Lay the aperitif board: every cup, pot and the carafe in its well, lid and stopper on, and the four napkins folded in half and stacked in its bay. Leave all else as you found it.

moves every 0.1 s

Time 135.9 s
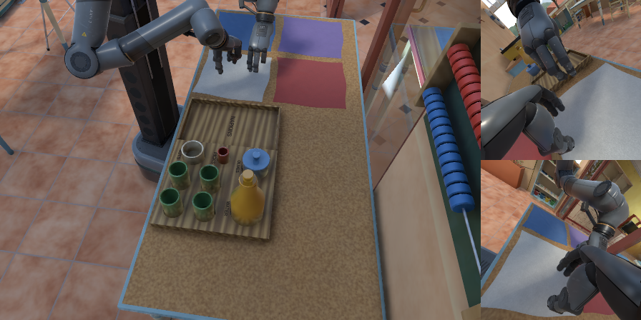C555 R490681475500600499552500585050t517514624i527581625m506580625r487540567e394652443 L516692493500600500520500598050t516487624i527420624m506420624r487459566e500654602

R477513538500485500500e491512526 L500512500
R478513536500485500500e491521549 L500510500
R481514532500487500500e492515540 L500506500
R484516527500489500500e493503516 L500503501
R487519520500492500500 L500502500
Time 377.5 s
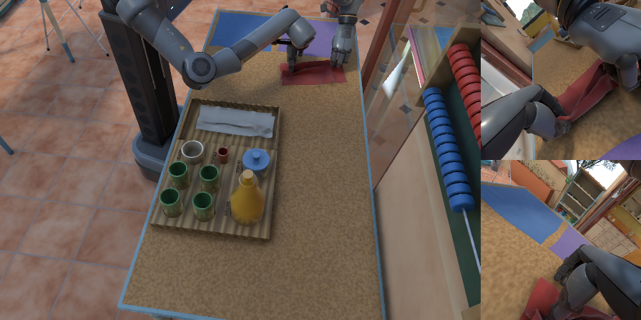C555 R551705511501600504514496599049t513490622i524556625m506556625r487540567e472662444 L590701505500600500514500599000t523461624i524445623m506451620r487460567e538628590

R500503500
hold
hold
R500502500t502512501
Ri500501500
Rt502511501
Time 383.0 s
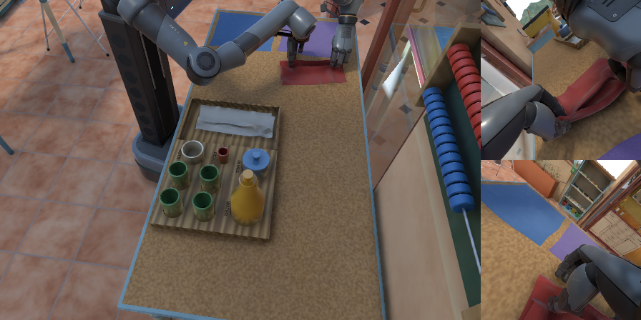C555 R550702513499600494514506599036t517513623i525565625m506565625r487540567e475659445 L590701505500600500514500599000t523461624i524445623m506451620r487460567e538628590

R500506500497500500500
R499504499
R499502497
R499501496
R499501496502500500500
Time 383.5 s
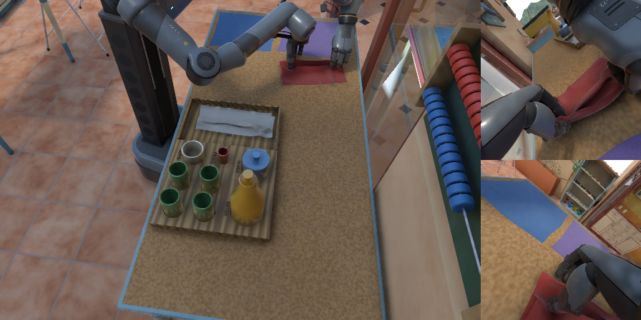C555 R550704512499600492514509599036t517513623i525565625m506565625r487540567e475660445 L590701505500600500514500599000t523461624i524445623m506451620r487460567e538628590

R499501496504500500500
R500500496505500499500
R500500497504500499500
R499501499504500500500
hold
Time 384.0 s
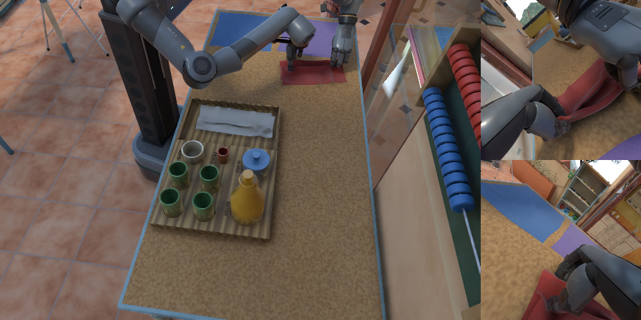C555 R550705510500600500514500599036t517513623i525565625m506565625r487540567e473662443 L590701505500600500514500599000t523461624i524445623m506451620r487460567e538628590

R500500500
hold
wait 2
Rt502515500i500499500m500499500
hold
hold
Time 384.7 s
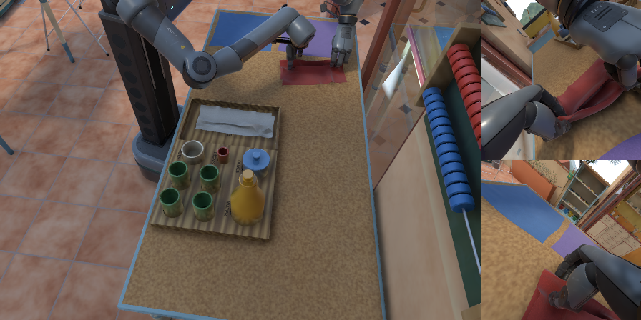C555 R550705510500600500514500599025t518523624i525564625m506565625r487540567e473662443 L590701505500600500514500599000t523461624i524445623m506451620r487460567e538628590

hold
hold
hold
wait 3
Rt502513500
hold
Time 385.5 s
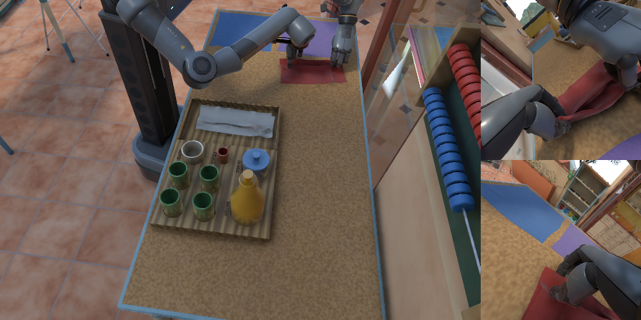C555 R550705510500600500514500599015t519533624i525564625m506564625r487540567e473662443 L590701505500600500514500599000t523461624i524445623m506451620r487460567e538628590

hold
hold
hold
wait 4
R500500501
R500500502
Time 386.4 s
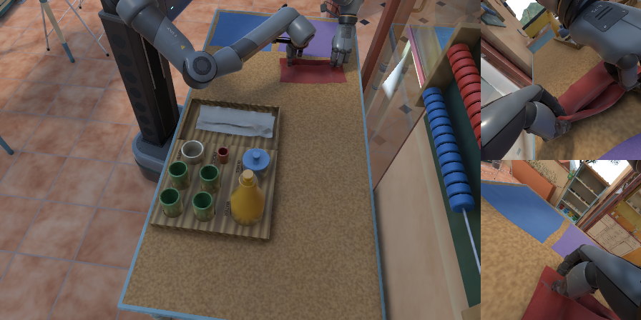C555 R550705511500600500514500599008t521540624i525564625m506564625r487540567e473662444 L590701505500600500514500599000t523461624i524445623m506451620r487460567e538628590

R500500504
R501500505
R501500504
R500500503
hold
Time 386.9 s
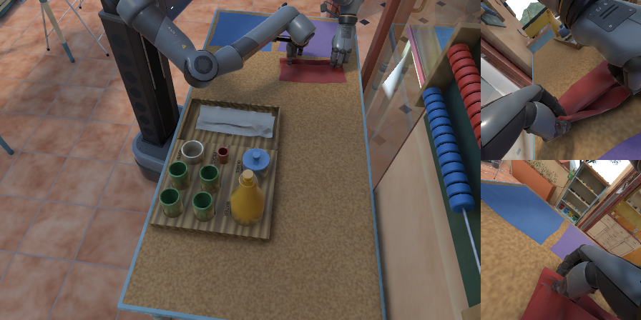C555 R550705512500600500514500599008t521540624i525564625m506564625r487540567e473662445 L590701505500600500514500599000t523461624i524445623m506451620r487460567e538628590

R500499501
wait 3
Rt501504498i500495499m500494498
hold
Ri500495499m500494498
Ri500495499m500495498
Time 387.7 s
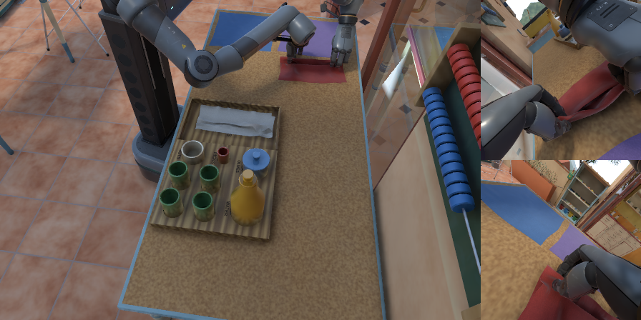C555 R550705513500600500514500599001t521542622i525561624m506559623r487540567e474662445 L590701505500600500514500599000t523461624i524445623m506451620r487460567e538628590

Ri500495499m500495498
Ri500495499m500495499
Ri500494498m500495498
Rm500495498
Ri499494498m500495498
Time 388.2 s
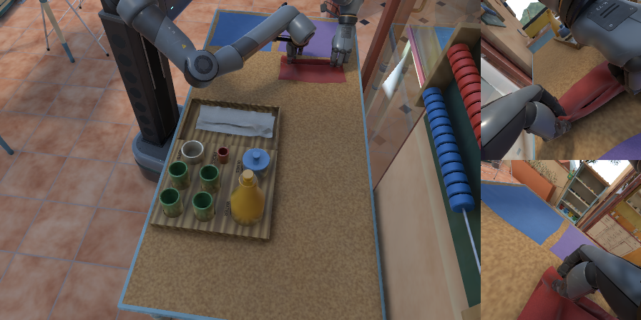C555 R550704513500600500514500599000t522541623i524557623m506553621r487540567e474662445 L590701505500600500514500599000t523461624i524445623m506451620r487460567e538628590

hold
hold
Ri500494498
hold
R500498499 L500499500
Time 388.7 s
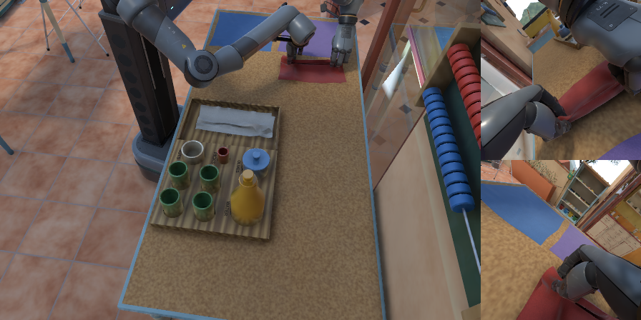C555 R550704513500600500514500599000t522540623i524556623m506551620r487540567e474662445 L590701505500600500514500599000t523461624i524445623m506451620r487460567e538628590

R499496498 L500497500
R499492496 L500494499
R498488493 L500490497499501499500
R498484491500499502500i499494498 L499485495499501497500
R499481490501499504500 L499481492500500496500
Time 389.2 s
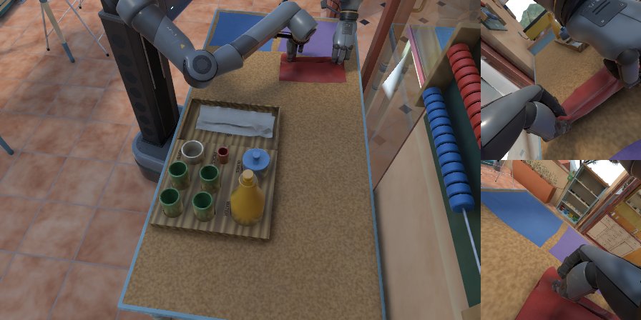C555 R550698509498600500513500599000t522539623i524556623m506550620r487540567e473660443 L590696503503600500514500599000t523461624i524445623m506451620r487460567e538627591

R499479489501500506500 L498479490499500495500
R499479487501501506500i499494497 L497479489499500494500e500484504
R498479487501500506500 L496479488499500494500
R496480486500500506500 L495480486499500494500
R495482485500500506500 L493481485499500495500
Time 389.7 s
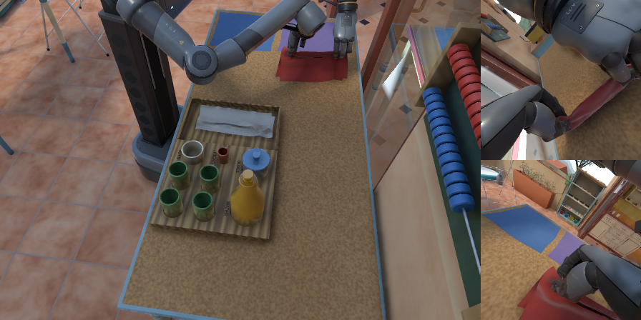C555 R548687502487599502514500599000t522539623i524555623m506550620r487540567e475654440 L588685496513599498514500599000t523461624i524445623m506451620r487460567e538619592

R495482484501500505500i500495498 L493481484499500495500
R494483484501500504500 L492483484500500496500
R491485484500500504500e496491489 L490484483500500496500
R488488483500500504500 L487487483499500497500
R485490483500500503500 L484489483499500498500e500488494
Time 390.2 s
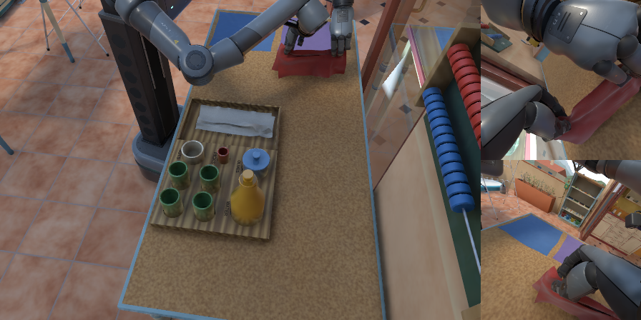C555 R543679494481598503513500599000t522539623i524555623m506550620r487540567e473650435 L583677488520598497514500599000t523461624i524445623m506451620r487460567e538614590

R484492484500500502500 L483492484500500498500e500491494
R484493485 L483493485e500494495
R486495487501500501500 L485495488e500495495
R488496490 L488496490
R491497493500500501500 L491497492
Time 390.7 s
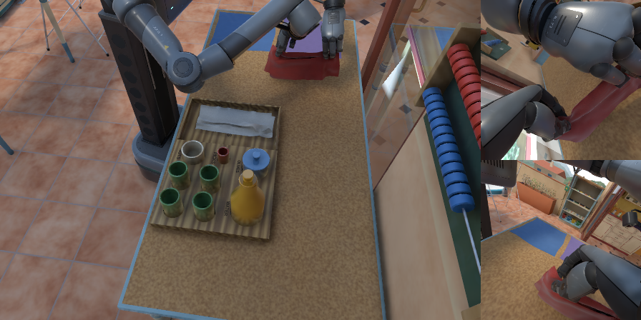C555 R535676486479598503514500599000t522539623i524555623m506550620r487540567e466651428 L574673480522598497514500599000t523461624i524445623m506451620r487460567e538610587

R494498495 L495498495
R497499498500500501500 L497499497
hold
R500500500
hold
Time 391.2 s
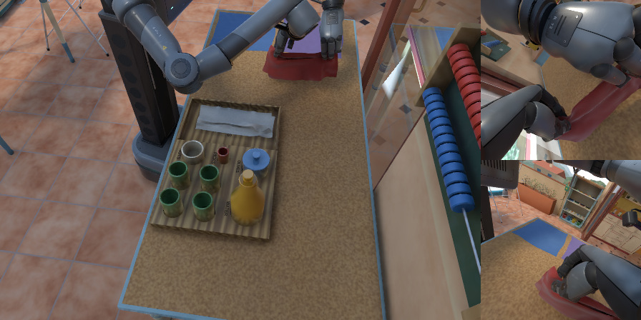C555 R534676485478598503514500599000t522539623i524555623m506550620r487540567e465651427 L573673479522598497514500599000t523461624i524445623m506451620r487460567e538610587

hold
hold
L500500501500500499500
hold
L500499500
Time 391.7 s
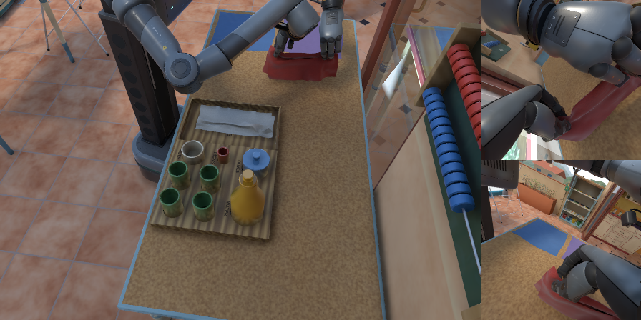C555 R534676485478597503514500599000t522539623i524555623m506550620r487540567e465651427 L573673480522597497514500599000t523461624i524445623m506451620r487460567e538610587

hold
hold
hold
hold
R497500499 L496500499
R493500498 L493500498
